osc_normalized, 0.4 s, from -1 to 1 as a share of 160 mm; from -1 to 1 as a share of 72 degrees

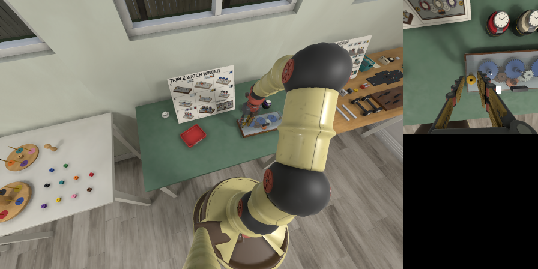R 528 -135 83, 1 0 -100, 13 -99 0, 34. Base. Camera 42 184 887, 47 -4 -88, -9 -100 0

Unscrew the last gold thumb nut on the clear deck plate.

[0.000, 0.000, 0.000, 0.000, 0.000, 0.000, 0.70, 0.000, 0.000, 0.000]
